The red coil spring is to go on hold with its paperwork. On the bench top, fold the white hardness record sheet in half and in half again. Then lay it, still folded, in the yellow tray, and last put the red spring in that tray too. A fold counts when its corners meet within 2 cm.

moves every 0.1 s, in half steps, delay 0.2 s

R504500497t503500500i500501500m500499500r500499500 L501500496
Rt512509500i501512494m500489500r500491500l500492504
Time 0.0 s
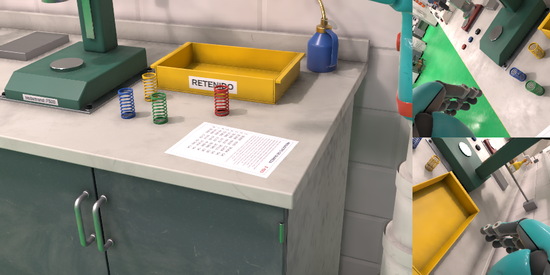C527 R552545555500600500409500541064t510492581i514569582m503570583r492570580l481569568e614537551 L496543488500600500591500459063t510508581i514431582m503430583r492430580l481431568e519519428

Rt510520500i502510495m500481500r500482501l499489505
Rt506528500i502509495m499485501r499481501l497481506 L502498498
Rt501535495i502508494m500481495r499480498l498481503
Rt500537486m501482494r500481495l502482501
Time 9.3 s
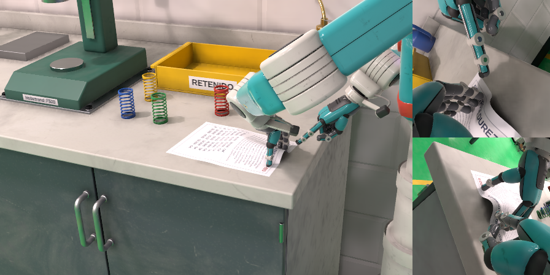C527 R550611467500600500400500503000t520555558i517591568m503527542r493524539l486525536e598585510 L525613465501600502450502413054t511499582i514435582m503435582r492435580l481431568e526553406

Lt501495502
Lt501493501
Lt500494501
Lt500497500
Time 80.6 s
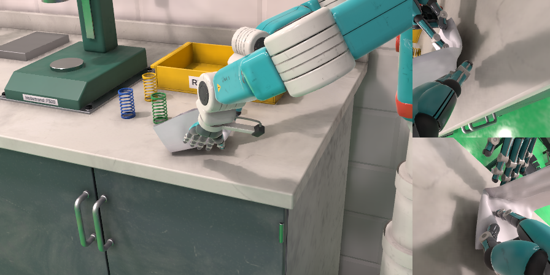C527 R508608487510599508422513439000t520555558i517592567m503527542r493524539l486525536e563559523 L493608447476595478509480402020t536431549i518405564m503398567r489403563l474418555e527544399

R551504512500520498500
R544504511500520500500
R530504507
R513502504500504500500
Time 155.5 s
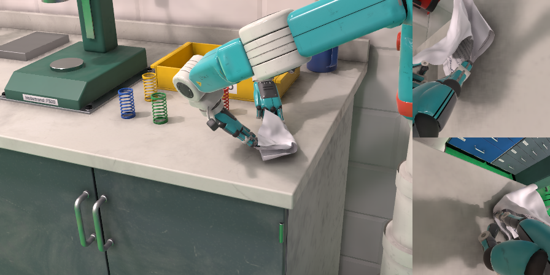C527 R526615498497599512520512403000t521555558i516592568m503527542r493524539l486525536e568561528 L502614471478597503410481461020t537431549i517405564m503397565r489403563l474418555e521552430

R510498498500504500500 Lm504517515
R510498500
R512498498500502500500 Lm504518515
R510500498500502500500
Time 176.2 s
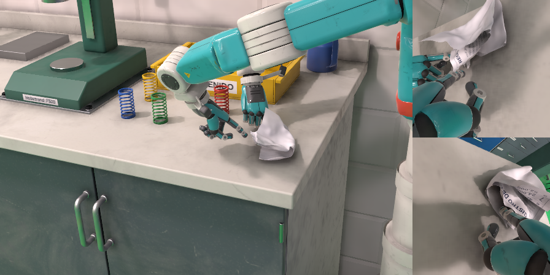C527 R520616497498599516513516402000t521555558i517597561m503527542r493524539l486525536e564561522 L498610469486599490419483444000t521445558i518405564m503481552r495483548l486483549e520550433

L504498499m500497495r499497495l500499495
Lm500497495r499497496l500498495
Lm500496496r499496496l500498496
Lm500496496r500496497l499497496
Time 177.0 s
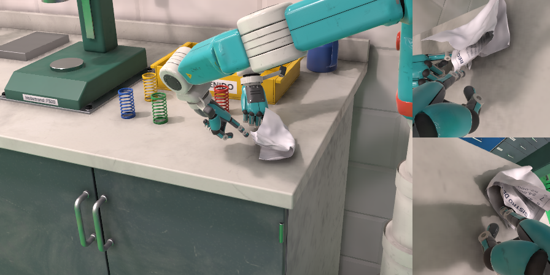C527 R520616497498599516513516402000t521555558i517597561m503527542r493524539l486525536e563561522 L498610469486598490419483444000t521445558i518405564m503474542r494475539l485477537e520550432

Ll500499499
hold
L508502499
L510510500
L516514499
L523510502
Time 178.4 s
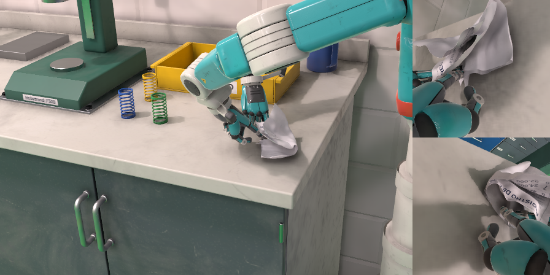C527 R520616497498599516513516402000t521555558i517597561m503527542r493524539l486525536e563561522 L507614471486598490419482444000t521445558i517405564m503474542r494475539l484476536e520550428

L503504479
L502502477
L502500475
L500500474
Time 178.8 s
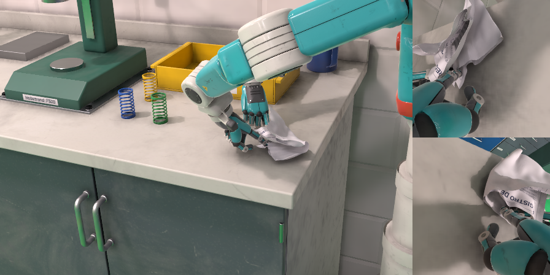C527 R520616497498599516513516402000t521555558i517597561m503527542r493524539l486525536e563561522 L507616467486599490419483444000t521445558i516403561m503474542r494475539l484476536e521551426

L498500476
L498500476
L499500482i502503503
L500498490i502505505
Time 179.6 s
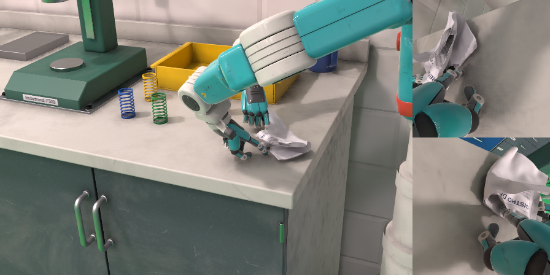C527 R520616497498599516513516402000t521555558i516597561m503527542r493524539l486525536e563561522 L506616461486599490419483444000t521445558i519406564m503474542r494475539l484476536e521550421

L502488488503496506500i499506507
L500476476506492511500i498504505
L501472469511488518500i497501501
L505472467516482526500i498496496e511466433
L507472466519480527500i500495495e519470432
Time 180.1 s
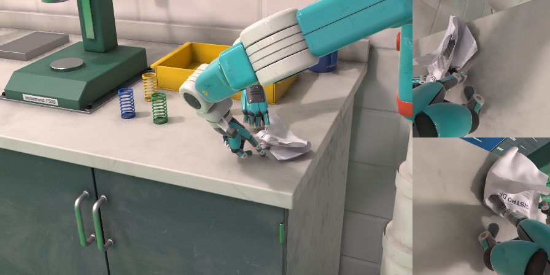C527 R520616497498599516513516402000t521555558i517597561m503527542r493524539l486525536e563561522 L506612458482598493422481440000t521445558i518410570m503474542r494475539l484476536e522547413

L505474471518480525500
L505484483511488516500i501498497
hold
R502504502 L502498502500500500500
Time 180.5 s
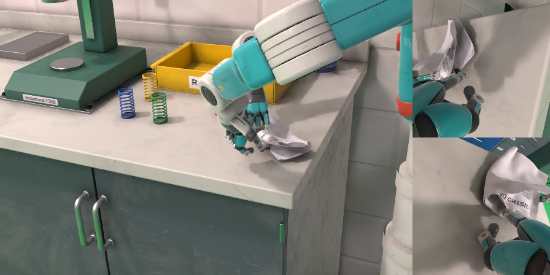C527 R520616497498599516513516402000t521555558i517597561m503527542r493524539l486525536e563561522 L506607451464593501436476427000t521445558i517406565m503474542r494475539l484476536e526542400

hold
hold
Lm501501508
Lm501498511
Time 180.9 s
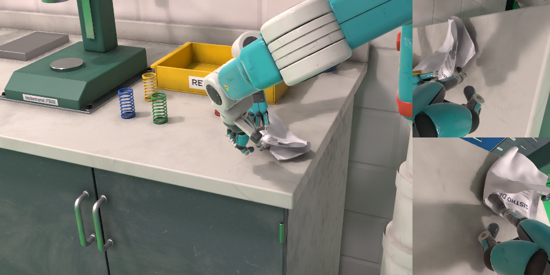C527 R520616497498599516513516402000t521555558i517597561m503527542r493524539l486525536e563561521 L506607451464593501436476427000t521445558i517407566m503474542r494475539l484476536e526542400

Lm500497511
Lm499495512
Lm499493511
Lm500492511
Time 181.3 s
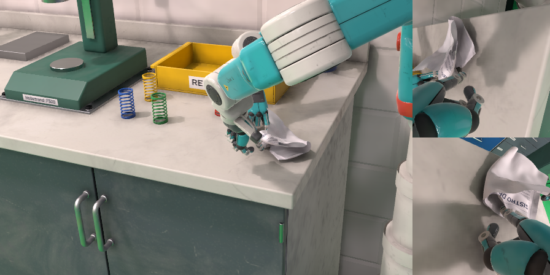C527 R520616497498599516514516402000t521555558i517597561m503527542r493524539l486525536e563561521 L506607451464593501436476427000t521445558i517407566m503471555r494475539l484476536e526542400

Lm500489510
Lm500488509
Lm500486508
Lm500485506
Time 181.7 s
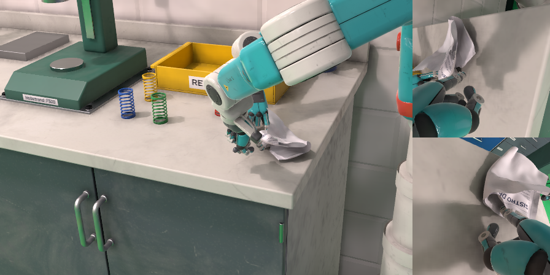C527 R520616497498599516513516402000t521555558i517597561m503527542r493524539l486525536e563561521 L506607451464593501436476427004t521445558i517406565m503457571r494475539l484476536e526542400

Lm500484504
Lm500483502
Lm500482500
Lm500484499
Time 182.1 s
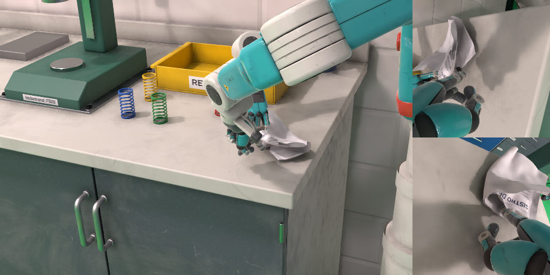C527 R520616497498599516513516402000t521555558i517597561m503527542r493524539l486525536e563561521 L506607451464593501436476427014t521445558i517406565m503437576r494475539l484476536e526542400

Lm500487499
L502500502m500491500
Lm500493500
Lm500493500
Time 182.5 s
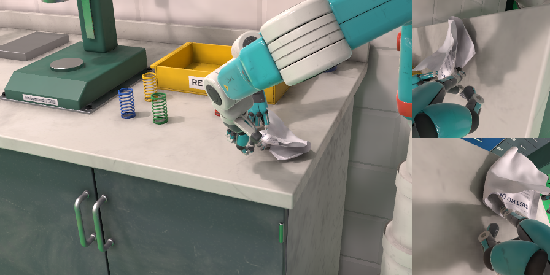C527 R520616497498599516513516402000t521555558i517597561m503527542r493524539l486525536e563561521 L506607451464593501436476427022t521445558i517406565m503421576r494475539l484476536e526542400

L502498502m500493499
Lm500493499
Lm500493498
L508502501m500494498
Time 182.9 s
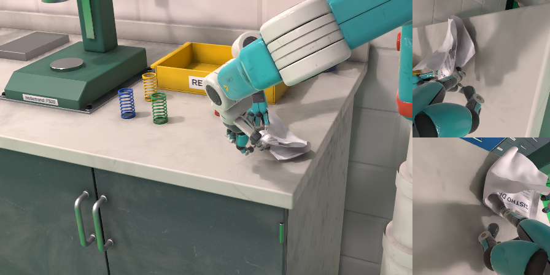C527 R520616497498599516513516402000t521555558i517597561m503527542r493524539l486525536e563561521 L506607452464593501436476427027t521445558i517406565m503412575r494475539l484476536e526542400

L516508501m500494497
L524512500m500494497
L527514502m500494496
L527512506500500502500m500495496
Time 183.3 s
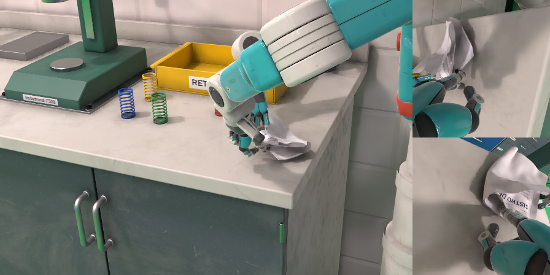C527 R520616497498599516513516402000t521555558i517597561m503527542r493524539l486525536e563561521 L509609452464593501436476427031t520445558i517406565m503403571r494475539l484476536e526542400

L526508510m500496497
L527504514
L525502516
L520504513
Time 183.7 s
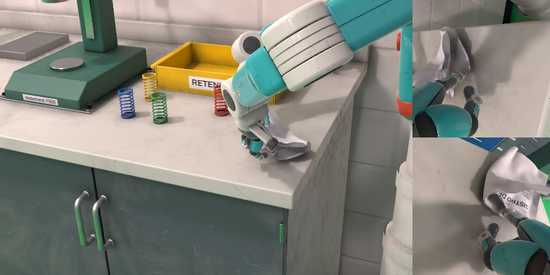C527 R520616497498599516513516402000t521555558i517597561m503527542r493524539l486525536e563561521 L513611453463593501436475427033t520445558i517406565m503398567r494475539l484476536e526543400

L513510504
L506514499
L502516500
L498512500500502500500
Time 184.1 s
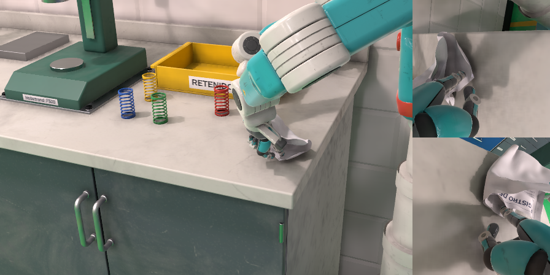C527 R520616497498599516513516402000t521555558i517597561m503527542r493524539l486525536e563561521 L515613455463593501436476427034t520445558i517405564m503398566r494475539l484476536e526545401

L494510503498508500500i502499499
L489506506498516500500i504498496
L481504509498524502500i506497495
L476504512496528503500t500500501i503500500m501503504
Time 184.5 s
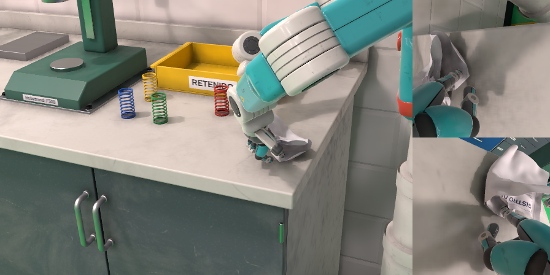C527 R520616497498599516514516402000t521555558i517597561m503527542r493524539l486525536e563561521 L513614456465593505430478432037t520445558i517402560m502395563r494475539l484476536e525546403

L476504512496528503500i500503503
L478502512498526502500i499504505
L482502511499524504500i499504505
L487502510499518504500
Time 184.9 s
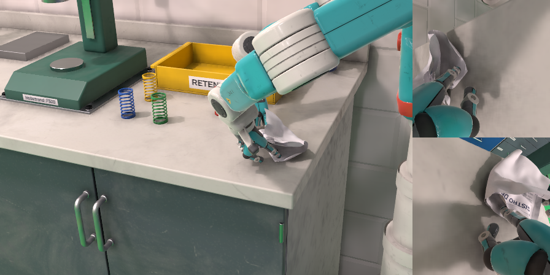C527 R520616497498599516514516402000t521555558i517597561m503527542r493524539l486525536e563561521 L508614458466593512418477447037t520446559i518402559m502395562r494475539l484476536e524547408

L493502505498510502500
L496502503498506502500t500500499
hold
hold
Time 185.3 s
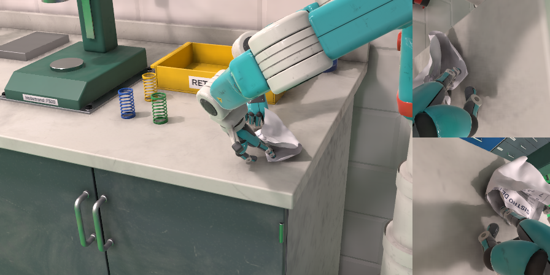C527 R520616497498599516514516402000t521555558i517597561m503527542r493524539l486525536e563561521 L507614459467593514415477453037t520445559i517402560m501395562r494475539l484476536e523548410

hold
L500504500
R504502501 L500506498
R504496499 L498508498
R503490495 L498510498
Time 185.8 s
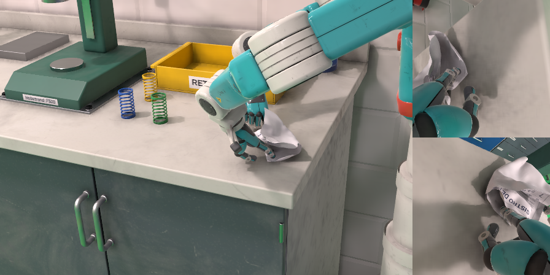C527 R520616497498599516513516402000t521555558i517597561m503527542r493524539l486525536e563561521 L507615459467593515415477453037t520445558i517402559m501394562r494475539l484476536e523548410

R499488494
R497488494 Li501505507
R495490493 Li502506508
R492494491 Li501505507
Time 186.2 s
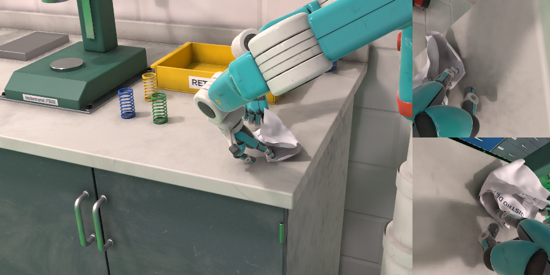C527 R519614495497598517513517402000t521555558i517592568m503527542r493524539l486525536e563560522 L507615459468593515414478453038t520445558i516401558m500394560r494475539l484476536e523549410

R495502495 Li502510512
R500508498 Li503513514
R502512502 Li505514515
R503510504 Li506515515
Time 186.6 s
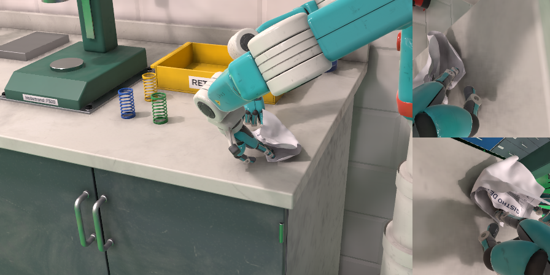C527 R518615494497598517513518402000t521555558i517592567m503527542r493524539l486525536e561560519 L507615459468594515414478453038t520445558i517402559m500394561r494475539l484476536e523549410

R501508506 Li507516515
R500506510i501500500
R500506512i502500499 Li507516514
R500504514i501498503
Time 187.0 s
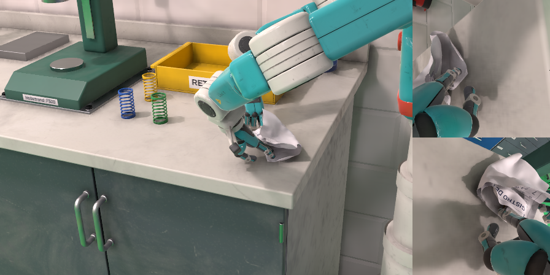C527 R518616496498599516513516402000t521555558i517596563m503527542r493524539l486525536e561560518 L507615459469594515414479453037t520445558i518402560m501395563r494475539l484476536e523549410

R500502512i500496505
R500502512 Li507516514
R499502508
Lt500500501
